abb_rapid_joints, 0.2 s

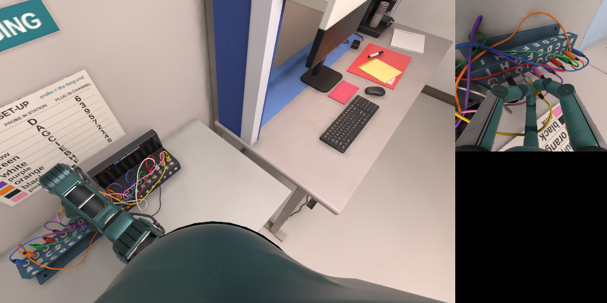R joints -46 34 71 1 -106 -43, 415 440 1009, 0 64 -77, 2 77 64, 2, tips 0 -2 147, 11 7 151, -11 7 152. Torso joints 825. Base. Camera 100 -14 1708, 55 -11 -83, -20 -98 0
MoveAbsJ [-45.8,34.3,71.0,0.6,-106.0,-43.1], vmax, fine, tool0;
g_MoveTo 2.5;
Set_thumb [0.0,-2.2,147.1];
Set_index [11.4,6.6,151.5];
Set_middle [-11.5,6.6,151.8];
Set_torso [824.6];
Set_base [0.0,0.0,0.0];

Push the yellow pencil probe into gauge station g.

MoveAbsJ [-45.8,34.2,69.9,0.6,-104.8,-43.1], vmax, fine, tool0;
g_MoveTo 0.0;
Set_thumb [0.0,0.0,145.2];
Set_index [-5.5,-3.4,141.2];
Set_middle [5.5,-3.3,141.5];
Set_base [-0.1,0.0,0.0];
